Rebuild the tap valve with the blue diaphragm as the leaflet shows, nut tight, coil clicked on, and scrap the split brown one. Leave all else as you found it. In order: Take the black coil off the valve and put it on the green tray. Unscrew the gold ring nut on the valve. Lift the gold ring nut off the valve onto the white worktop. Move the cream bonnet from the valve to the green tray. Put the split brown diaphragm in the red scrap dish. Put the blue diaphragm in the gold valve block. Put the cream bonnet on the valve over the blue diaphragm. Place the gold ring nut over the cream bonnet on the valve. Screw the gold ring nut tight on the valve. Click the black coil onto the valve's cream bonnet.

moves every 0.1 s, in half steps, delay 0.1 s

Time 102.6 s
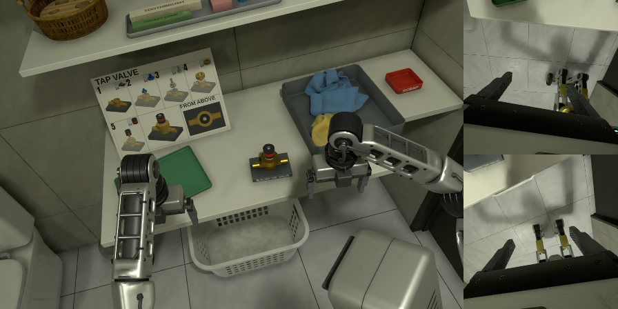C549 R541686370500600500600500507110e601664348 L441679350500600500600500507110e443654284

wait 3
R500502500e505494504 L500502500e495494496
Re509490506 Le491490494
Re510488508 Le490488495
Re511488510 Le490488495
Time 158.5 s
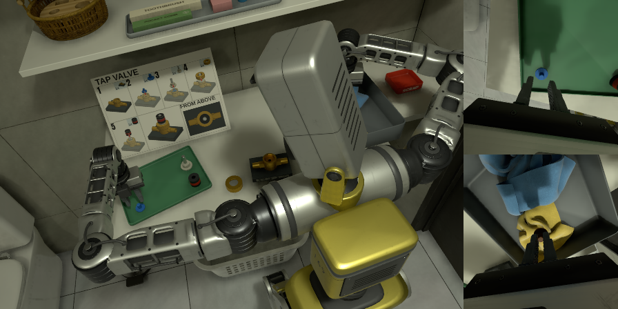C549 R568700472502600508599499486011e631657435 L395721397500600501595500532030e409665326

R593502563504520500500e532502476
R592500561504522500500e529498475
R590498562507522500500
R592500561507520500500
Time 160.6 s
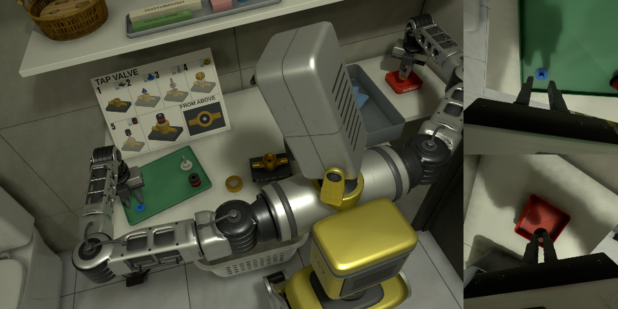C549 R630718514505599516582505444011e634664433 L395721397500600501595500532030e409665326

R505528520 L499522503
R502544515 L499528503
R499548503 L501526502
R502536499 L500518500
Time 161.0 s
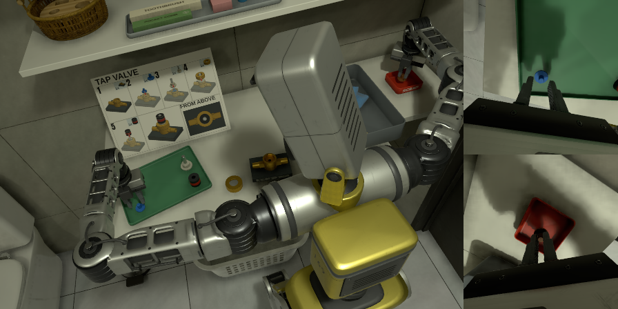C549 R631723517505599516582505444011e631666436 L395725397500600500595500532030e409665326

R502520499 L498512501
R500508500
L500502500
R500506500500500500515 L500500500498500501477
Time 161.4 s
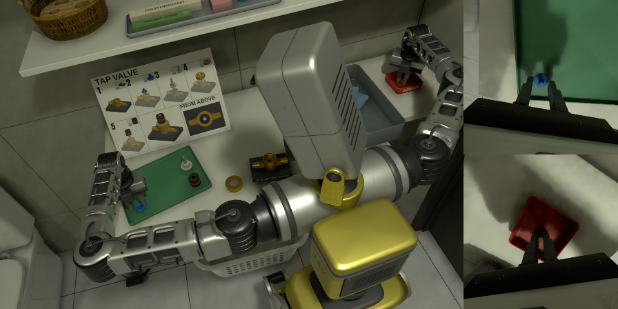C549 R631728516505598517582505444011e631668435 L395728397500600501595500532030e409666327

hold
L501500502
hold
hold
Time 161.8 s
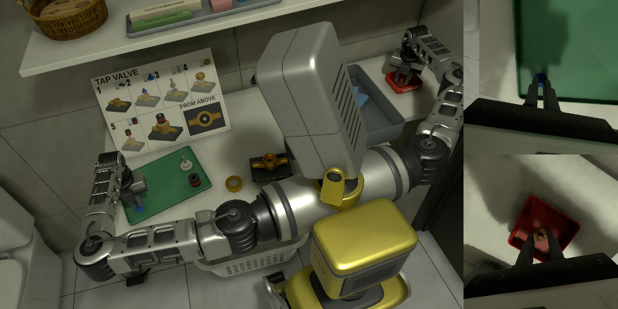C549 R631729516505598517582505444026e631669435 L395728397500600500595500532011e409666327

hold
R500482500 L500482500
R500460500 L498460501
R500434500 L498436501
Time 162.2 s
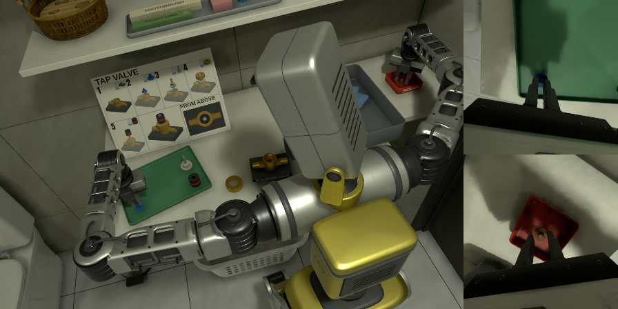C549 R631724516505598517582505444026e631667435 L395724398500600500595500532011e409665327

R498416497e502460499 L504420502
R481408488 L530422510
R464414475 L559440520
R447434464 L582468522
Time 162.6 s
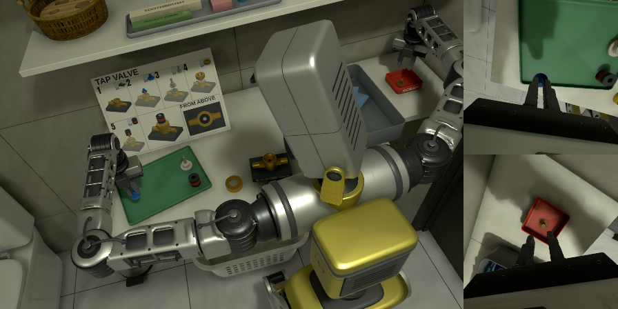C549 R628708514505598517582505444026e632661434 L400710399500600500595500532011e409663327

R441452457 L595490524
R447468464498500501500 L600500525e499492529
R464482475 L599500528e498488539
R481492488 L600496530
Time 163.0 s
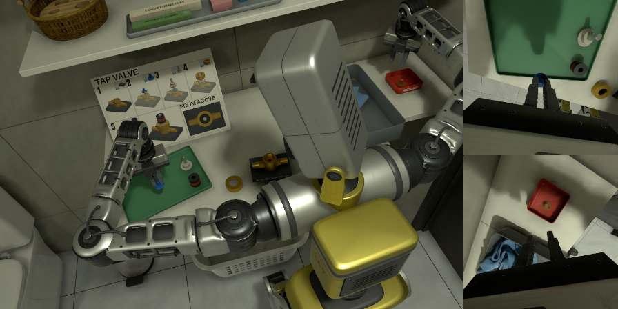C549 R617698507505598517582505443026e637657430 L420707404499600500595501532011e408662333

L602498532
L600500530
L602502529
L600500530e511488575
